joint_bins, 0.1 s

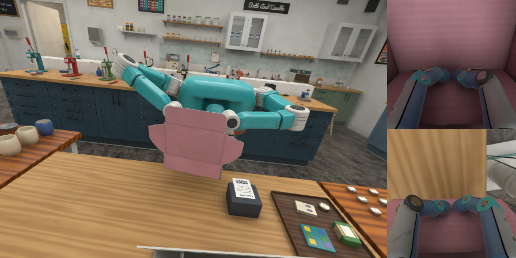R joints 105 60 -109 122 -82 59 131, 376 -203 933, -1 1 -100, -58 81 1, 11, tips 0 -12 118, 13 0 119, 0 13 118, -13 0 119. L joints 86 29 -76 95 -92 87 -63, 422 35 935, 0 1 -100, -83 -56 0, 10, tips 0 12 122, 11 0 123, 0 -12 122, -12 0 123. Torso joints 444. Base. Camera 1080 -94 1387, -91 -2 -41, -6 99 9

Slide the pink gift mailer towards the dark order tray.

124 130 126 128 123 126 127 0 128 129 128 127 128 127 128 128 128 129 128 127 127 123 126 123 126 126 129 1 128 128 128 128 128 128 128 128 128 128 128 128 128 128 128 128
